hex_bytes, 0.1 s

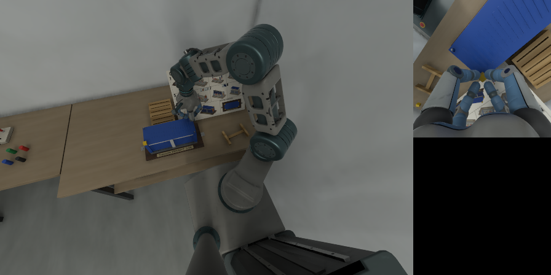R -83 638 469, 0 100 -1, -28 1 96, 18, tips 0 -19 156, 20 0 157, 0 19 157, -19 0 157. Base. Head -17 62. Camera 786, 0 88 47, 100 0 0

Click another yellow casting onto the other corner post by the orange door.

7577BD7E47FD802832DA78007F2807800800800800800800800800800800800800800800
